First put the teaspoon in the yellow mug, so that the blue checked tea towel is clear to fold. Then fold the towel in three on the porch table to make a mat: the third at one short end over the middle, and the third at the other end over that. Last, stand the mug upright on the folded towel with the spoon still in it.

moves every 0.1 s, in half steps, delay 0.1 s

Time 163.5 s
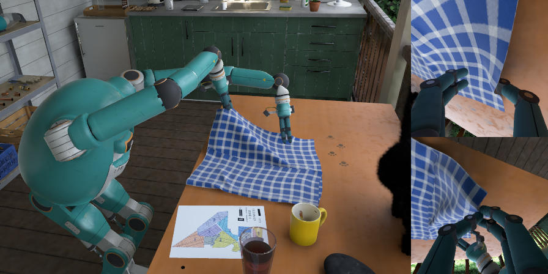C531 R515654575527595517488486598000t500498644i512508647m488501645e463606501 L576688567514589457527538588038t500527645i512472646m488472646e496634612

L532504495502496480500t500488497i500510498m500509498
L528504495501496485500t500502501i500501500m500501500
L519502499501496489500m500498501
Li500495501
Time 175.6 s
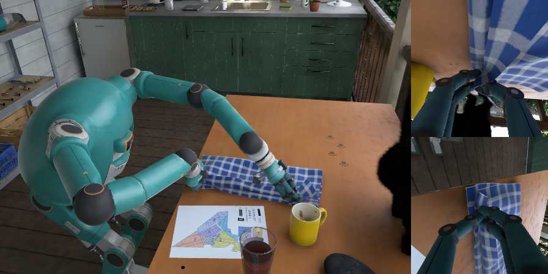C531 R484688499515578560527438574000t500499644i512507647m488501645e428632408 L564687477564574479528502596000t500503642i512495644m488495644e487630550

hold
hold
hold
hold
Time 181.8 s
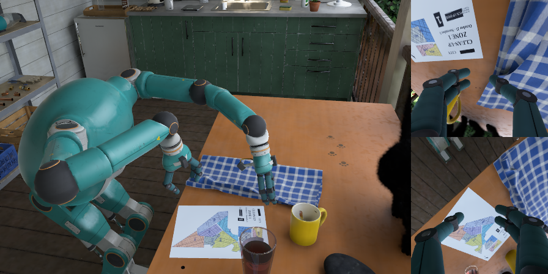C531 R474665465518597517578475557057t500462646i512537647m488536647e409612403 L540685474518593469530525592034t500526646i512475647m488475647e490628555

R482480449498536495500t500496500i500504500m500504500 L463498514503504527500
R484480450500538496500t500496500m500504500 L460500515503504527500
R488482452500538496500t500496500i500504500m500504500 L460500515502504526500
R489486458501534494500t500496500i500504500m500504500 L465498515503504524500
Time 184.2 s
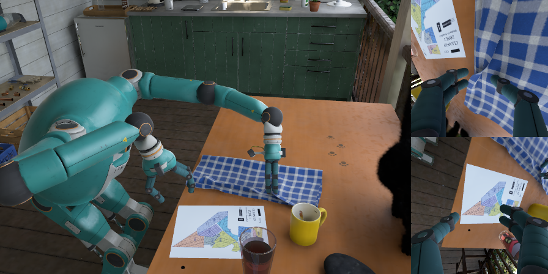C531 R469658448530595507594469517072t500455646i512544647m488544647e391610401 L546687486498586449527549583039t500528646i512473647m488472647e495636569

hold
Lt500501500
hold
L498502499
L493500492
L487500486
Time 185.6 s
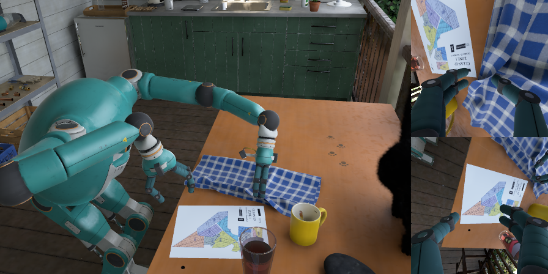C531 R469658448530595507594469517072t500455646i512544647m488544647e391610401 L533687482481586453523550583040t500530645i512473647m488472647e494636565

L466500511503504515500
L468500512503504515500
L468500512503504515500
L468500512504504514500
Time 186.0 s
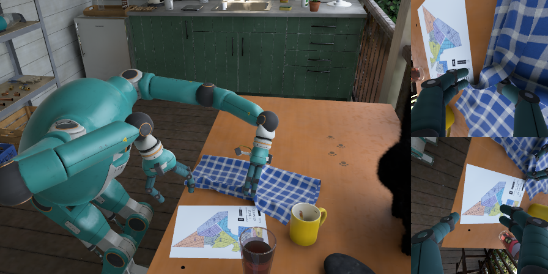C531 R469658448530595507594469517072t500455646i512544647m488544647e391610401 L525687484470585456519550584040t500529645i512473647m488472647e494637567

L469500515503504511500
L467500514501502510500
L471500511501502507500
L479500509502502505500
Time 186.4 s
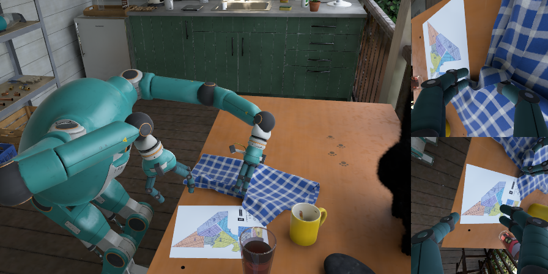C531 R469658448530595507594469517072t500455646i512544647m488544647e391610401 L518687487464583458518550585040t500529645i512473647m488472647e496638572

L488500505
hold
hold
hold
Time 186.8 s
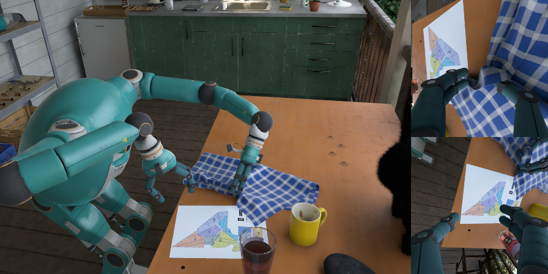C531 R469658448530595507594469517072t500455646i512544647m488544647e391610401 L517687488463583459517550585040t500529645i512473647m488472647e496638573

hold
L497500501497510496500
L495498502493520492500
L493496501489530487500
L492496502489540483500
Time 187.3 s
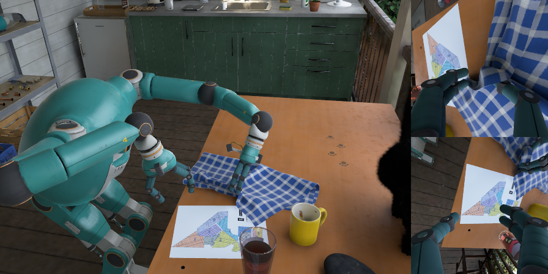C531 R469658448530595507594469517072t500455646i512544647m488544647e391610401 L516686488462583460531553579040t500529645i512473647m488472647e496638573

L489498503489546483500
L491498504491546484500
L493500505494548485500
L493502505497548485500
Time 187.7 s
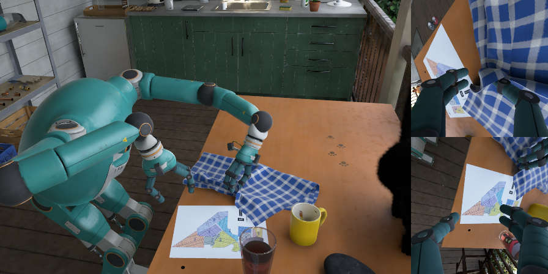C531 R469658448530595507594469517072t500455646i512544647m488544647e391610401 L514686489459585468562552558040t500529645i512473647m488472647e495637569

L493502505499548486500
L494502506500548488500t500499500
L494502506503550490500
L494504506504548489500
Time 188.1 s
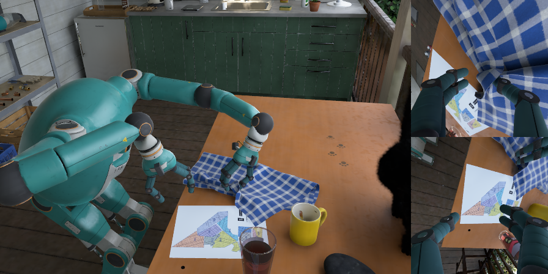C531 R469658448530595507594469517072t500455646i512544647m488544647e391610401 L513687491457589484583546531039t500529645i512473647m488472647e491635559

L495502504503538490500
L498502504503528495500
L499502502502514496500
hold
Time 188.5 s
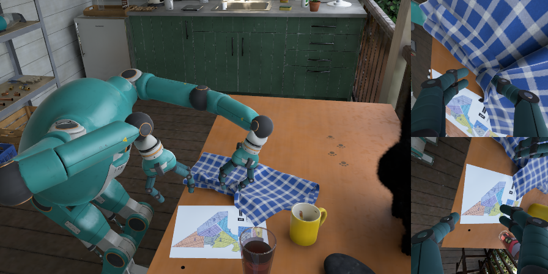C531 R469658448530595507594469517072t500455646i512544647m488544647e391610401 L512687492459591494590541513039t500528645i512473647m488472647e488633553

hold
hold
hold
L498500499500500496500t500497500i500503500m500503500
L496502498501500489500t500494499i500505499m500506499
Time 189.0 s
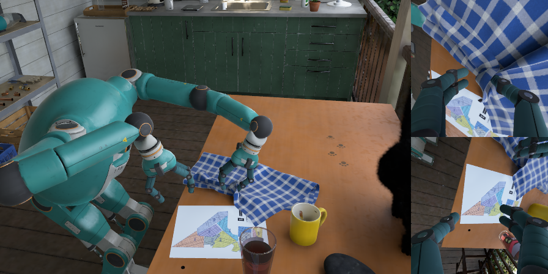C531 R469658448530595507594469517072t500455646i512544647m488544647e391610401 L512687492460591494591540513039t500528645i512473647m488472647e489633554

L498502499502500488500t500497500i500504500m500504500
L500504500501500487500t500494499i500505499m500505499
L503502499501500487500t500485496i500512497m500512497
L502504501502500488500t500496500i500505500m500505500
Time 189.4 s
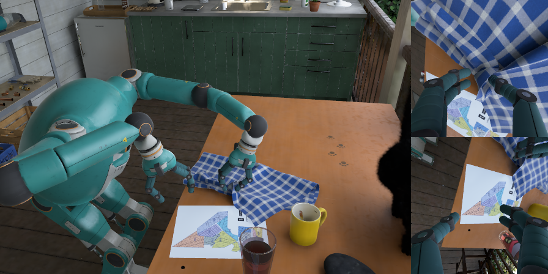C531 R469658448530595507594469517072t500455646i512544647m488544647e391610401 L512688492469595495594531513027t500522645i512478646m488478646e491632558

L503502499501500489500i500500501m500500501
L503502499501500489500t500495499i500504499m500505499
L504502500501500489500t500481492i500515495m500515494
L504502502501500489500t500477489i500518493m500519492
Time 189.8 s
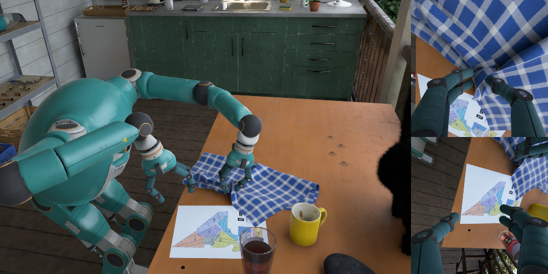C531 R469658448530595507594469517072t500455646i512544647m488544647e391610401 L513688492478597497596522514014t500515644i512484645m488484646e492631560

L504502502502500492500t500477488i500520492m500519492
L504502500502500492500m500516494
L503504499500500491500
L504502500499500493500t500481489i500518492m500516493
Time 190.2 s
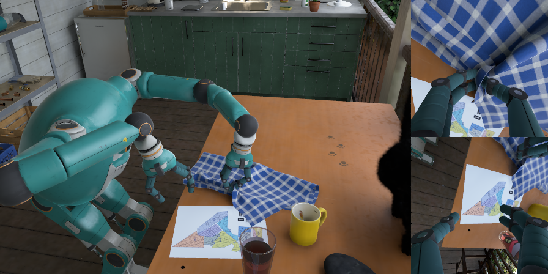C531 R469658448530595507594469517072t500455646i512544647m488544647e391610401 L514689492484599498598516514000t500507641i512490644m488492643e492630562

L504500500501500494500t500480488i500519491m500516492
L504500500501500494500
Lm500516492
L504502502
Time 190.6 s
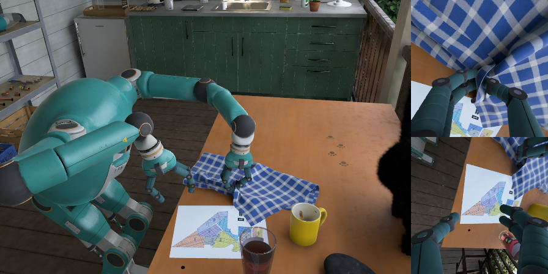C531 R469658448530595507594469517072t500455646i512544647m488544647e391610401 L515689492489599498598511514000t500507641i512490644m488493644e493629562

hold
L502500501
hold
hold
hold
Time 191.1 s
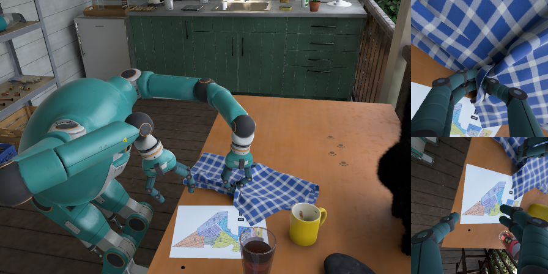C531 R469658448530595507594469517072t500455646i512544647m488544647e391610401 L515689492489599498598511514000t500507641i512490644m488493644e493630562

R505504503500502500500t500501500i500499500m500499500 L502498501498500499500
R513508509t500503500i500497500m500497500 L504494502
R523514517501502498500t500507500i500495500m500495500 L505488503496500500500
R530520521502504496500t500503500i500497500m500497500 L508482502492498498500
